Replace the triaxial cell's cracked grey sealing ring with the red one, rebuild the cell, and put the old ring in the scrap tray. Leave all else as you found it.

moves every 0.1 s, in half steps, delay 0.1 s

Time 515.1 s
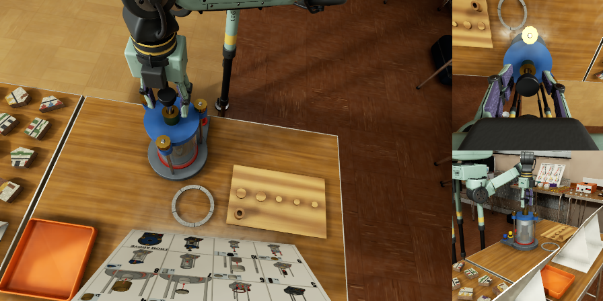C564 R480607329500600500400500508058e553569376

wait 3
R500496500500500500504
R501484498
R501470498500500500507
R500458500
R497450500500500500505
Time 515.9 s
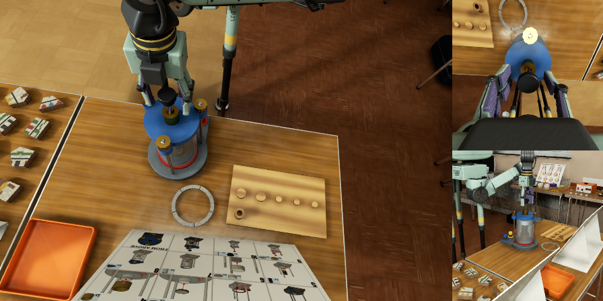C564 R480604329500600500400500508065e552568376

R497454500
R499462502
R500478503e495486506
R500492500
hold
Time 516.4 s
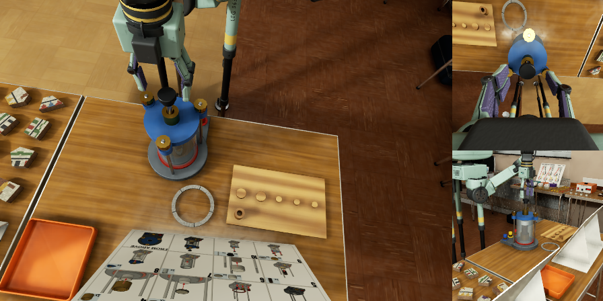C564 R480594329500600500400500508070e550563377

hold
hold
R502502491500500500503
R506504479500500500510
R512506466
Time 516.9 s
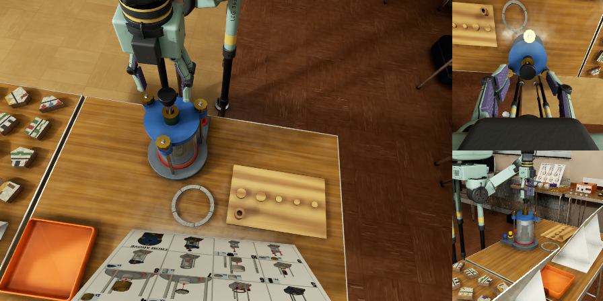C564 R480594328500600500400500508074e550563377

R516506454500500500514
R520508439
R524510427500500500520
R525512417
R526514413497500500518e481508467
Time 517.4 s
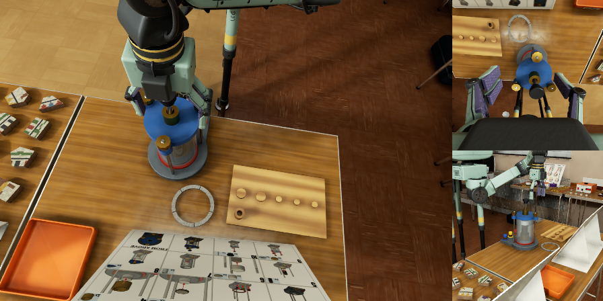C564 R485596313500600501400500508102e547566371

R525518417
R526526429498500499514
R520540442498500499500
R515556453
R508570471
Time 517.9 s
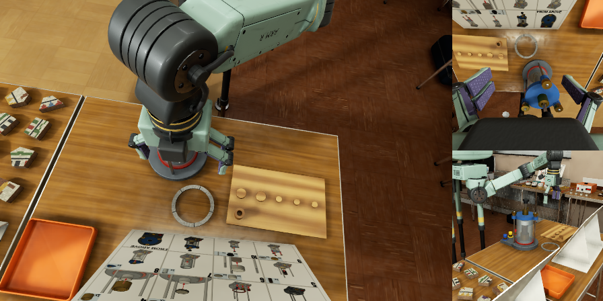C564 R491603294500600501400500508120e543570362

R504578485
R502588494
R501592498
R501594498
R501592498
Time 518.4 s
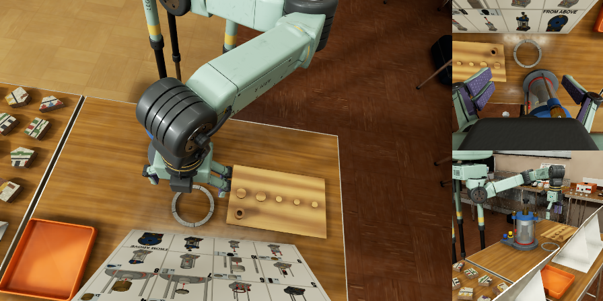C564 R492625291500600500400500509120e546580360

R501590498
R498588499
R498586499
R500580500
R501570498
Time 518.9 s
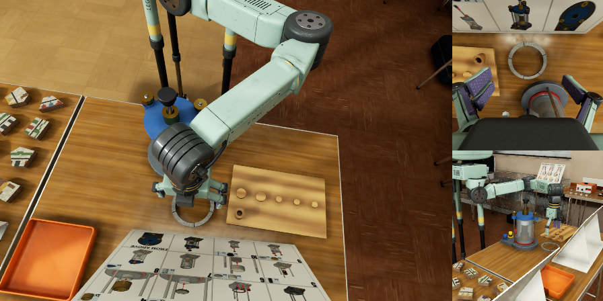C564 R492648291500600500400500508120e549592360

R501556498
R500542500
R500538500
R500536500
R500534500
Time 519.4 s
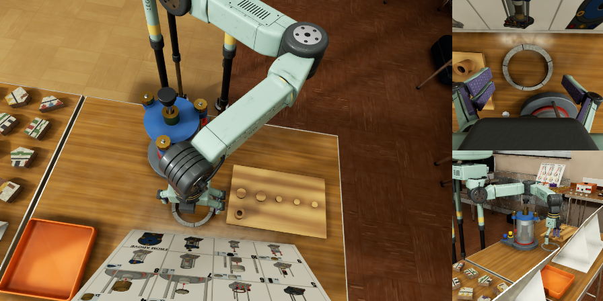C564 R492661291500600500400500508120e550599360

R500532503
R502524501
R502514501
hold
hold
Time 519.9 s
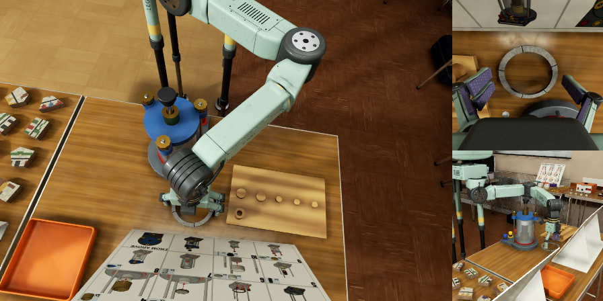C564 R492668291500600500400500508120e550602360

hold
R499504502
R499510504
R501516506
R500516503
R499514502
R498512499
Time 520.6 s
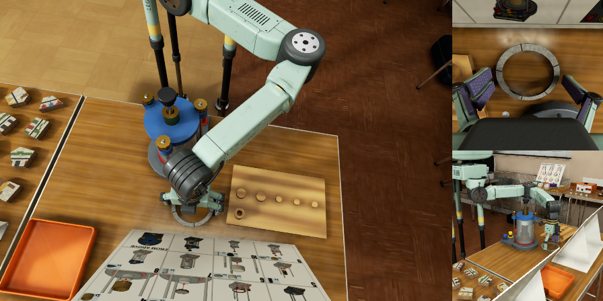C564 R492670292500600500400500508120e551604360

hold
R500502500
hold
R500500500500500500494
hold
hold
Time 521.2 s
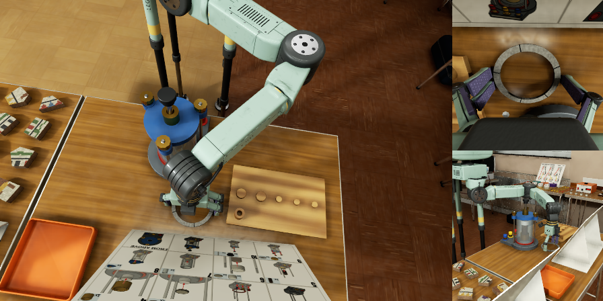C564 R492672292500600500400500508120e550604360

hold
R500500500500500500495
hold
R502500501500500500494
hold
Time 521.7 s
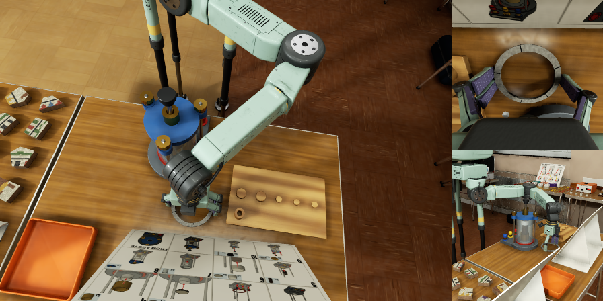C564 R492672292500600500400500508113e550604360

hold
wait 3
R500490500
R500478500
R498464499
R498456499
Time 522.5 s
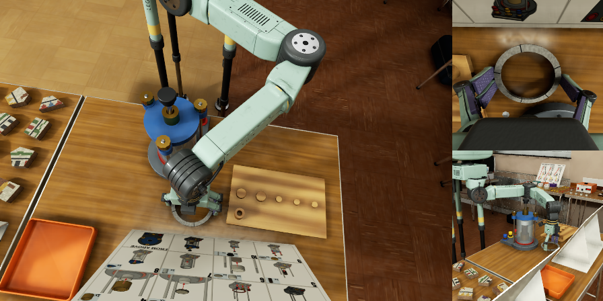C564 R492670292500600500400500508113e551603360

R499450494
R500444490
R497432485
R493422479
R492414478
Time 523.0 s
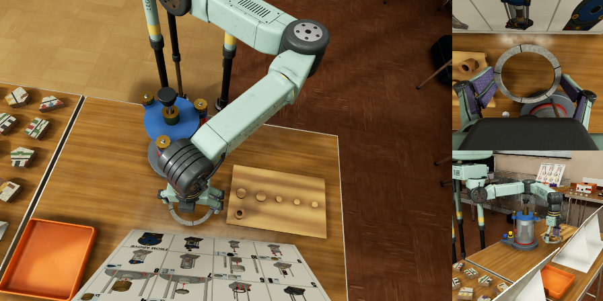C564 R491656290500600500400500508113e549596360

R493408479
R495410481
R498418480
R498432486
R499444489
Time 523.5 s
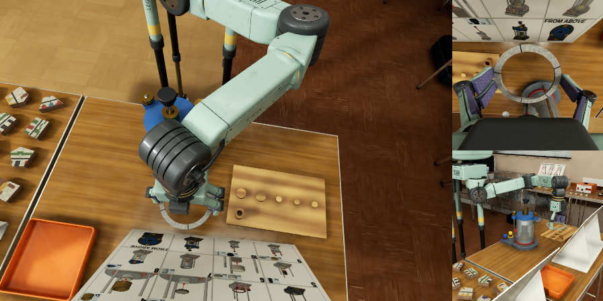C564 R490633285500600500400500508113e544585356

R499462492
R499472492
R498486496
hold
hold
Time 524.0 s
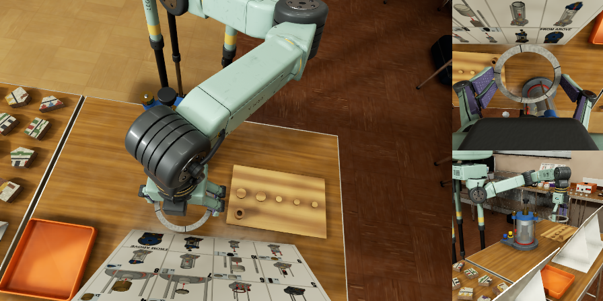C564 R490623282500600500400500508113e541581355

hold
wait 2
B499498500
B499494500
B500489500
B500484500
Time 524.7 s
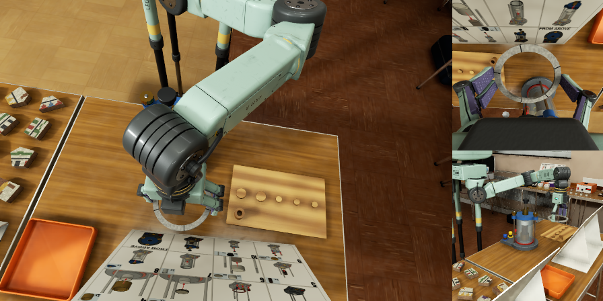C564 R489624283500600500400500508113e540581355

B500480500
B500475501
B500472501
R500500500 B500468500
B500465500
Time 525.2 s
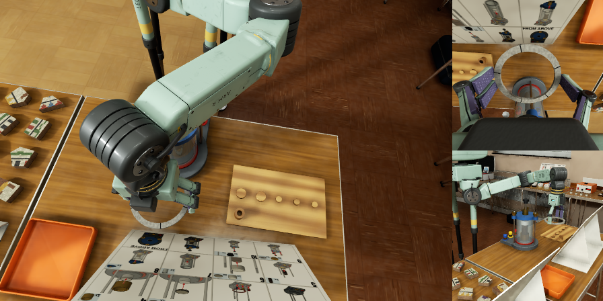C564 R478624284500600500400500508113e529581356

B500462500
B500460501
B500458501
B500456501
B500456500
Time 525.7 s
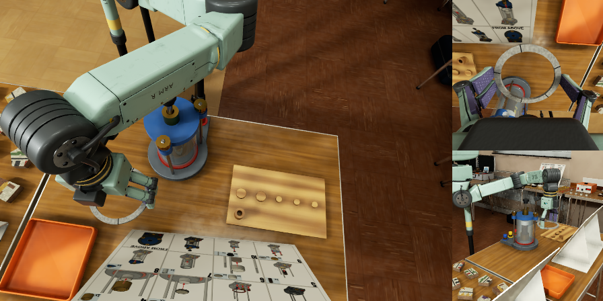C564 R456624286500600500400500508113e509581358

B500455500
B500454501
B500455501
B500456501
B500457500
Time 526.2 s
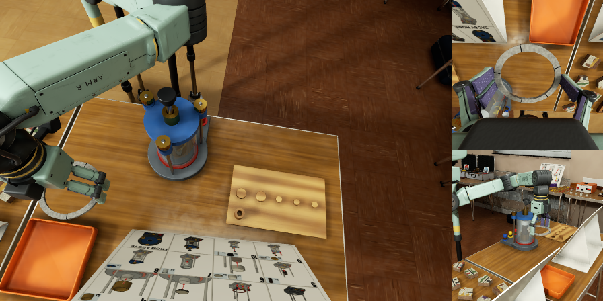C564 R433624288500600500400500508113e486581360

B500460500
B500461500
B500464501
B500467501
B500471500
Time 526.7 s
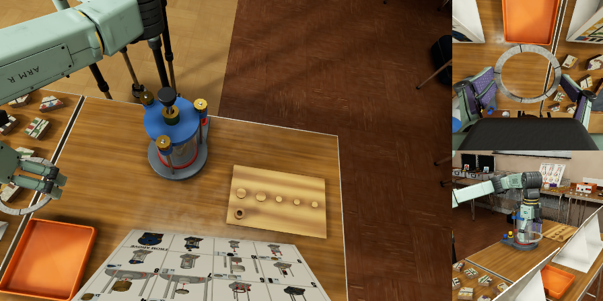C564 R413624290500600500400500508113e465581362

B500475500
B500479500
B500483500
B500488500
B500493500
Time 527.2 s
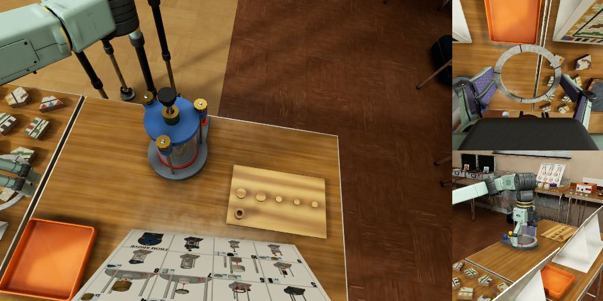C564 R402624290500600500400500508113e453581363

hold
hold
hold
hold
hold
R502504491500490500500
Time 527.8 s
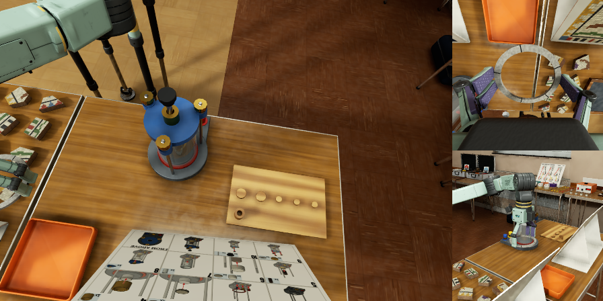C564 R401624291500600500400500508113e451581363

R505510484500478500500
R508518473500472500500
R510524465500472500500
R515532453500472500500
R519540441500472500500
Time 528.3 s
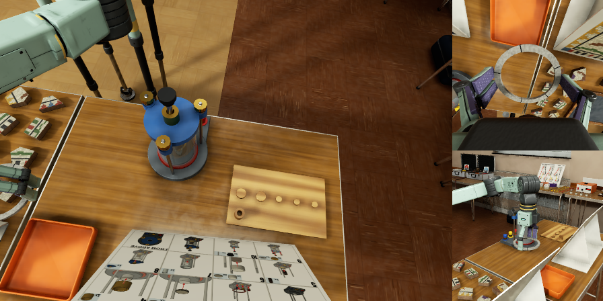C564 R402627286500600500400500490113e449582361

R522544433498472499500
R524546432497470500500
R524546432497470500500
R522548433498472499500
R520556439498472499500
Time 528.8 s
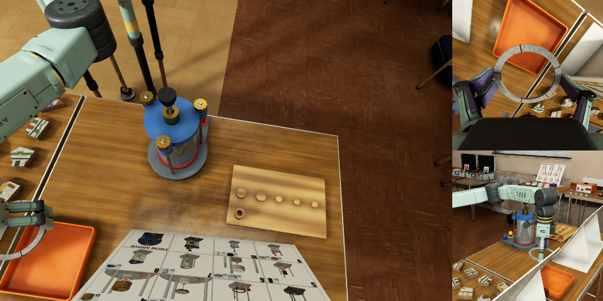C564 R408638269499600501406500465113e440588352

R517564450497472498500
R511568467497472498500
R505570481498474499500
R501568493497482500500
R498562499
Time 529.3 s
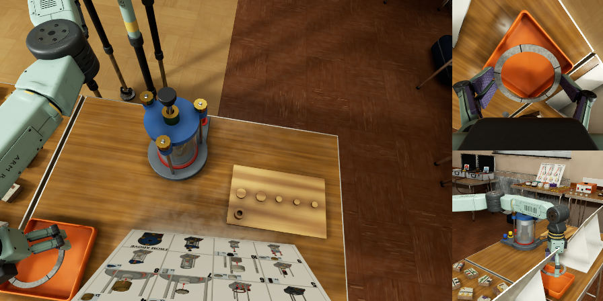C564 R411654258500600501418500442113e431597346

R499548502
R499532502
R500522500
R502520501
R500518500
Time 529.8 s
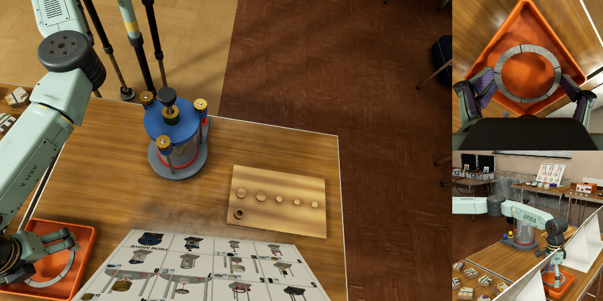C564 R411666258500600499420500440113e433602346

R500518500
R498516499
R500516500
hold
R500502500
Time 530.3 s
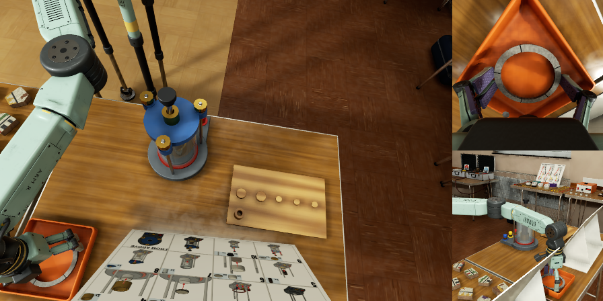C564 R411670258500600499420500440113e432605346

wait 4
R500502497
hold
hold
R500502500500500500500
hold
R500502500500500500514
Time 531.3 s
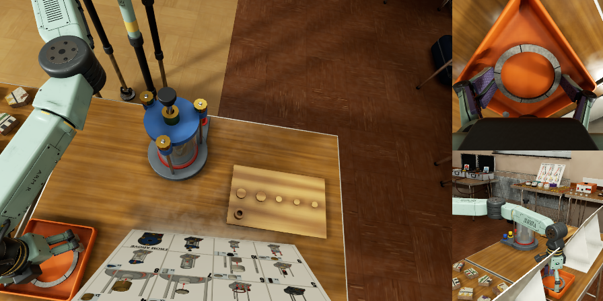C564 R411671258500600500420500440113e432605346

hold
hold
hold
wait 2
R500498500
R500488500
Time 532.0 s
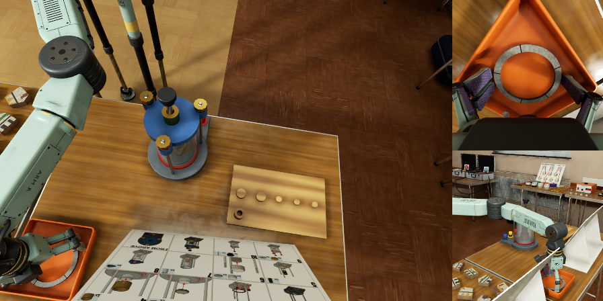C564 R411671258500600500420500440120e432605346

R500474500
R500464500
R500458500
R499458502
R499456502
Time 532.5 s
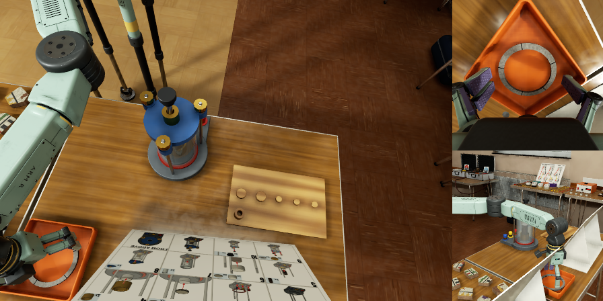C564 R411664258500600500420500440120e432601346

R498448499
R500438500
R499428502
R499422507
R494420518
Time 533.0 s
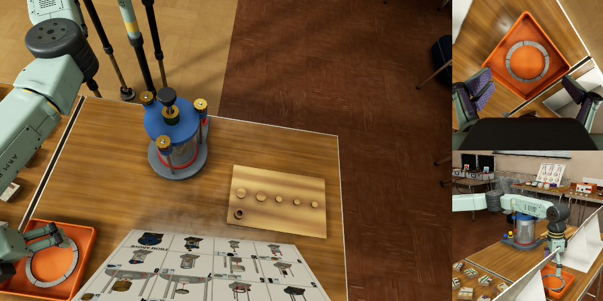C564 R411650258500600500420500440120e431594346

R491426534
R486436553
R482442568
R480448576
R477450577
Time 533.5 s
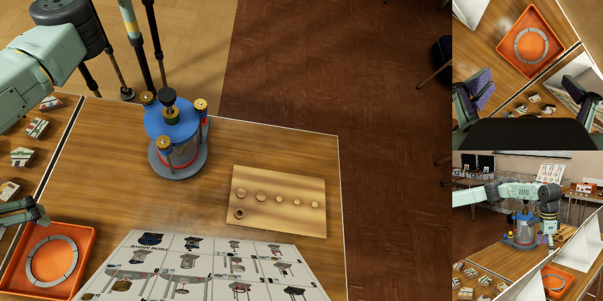C564 R408631268501600499420500440120e439584353

R476452575
R477456571
R480462563
R486470553
R489478540
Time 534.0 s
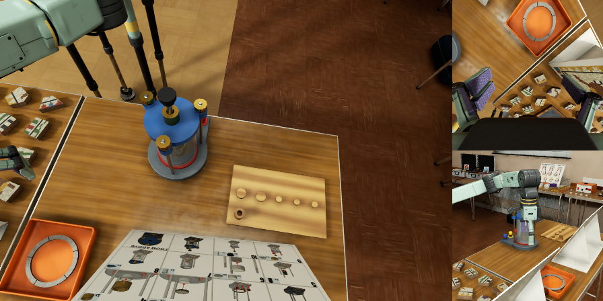C564 R402619287501600499420500440120e449576363

R494484526
R497492513
hold
hold
hold
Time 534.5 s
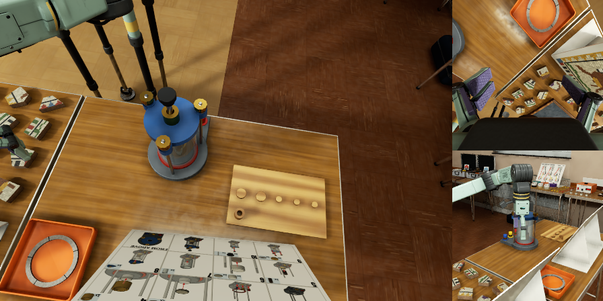C564 R401616293500600500420500440120e451574366

hold
hold
hold
hold
hold
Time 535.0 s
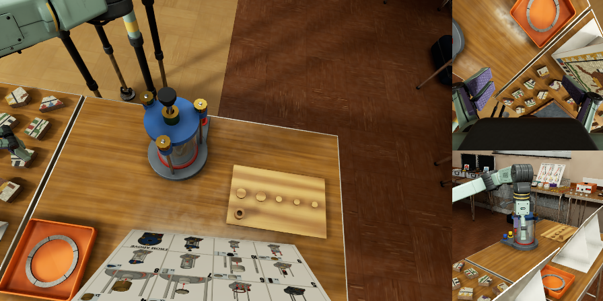C564 R401616293500600500420500440120e451574366

hold
hold
hold
hold
hold
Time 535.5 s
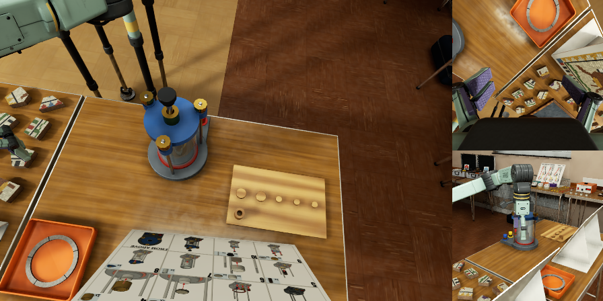C564 R401616293500600500420500440120e451574366

done
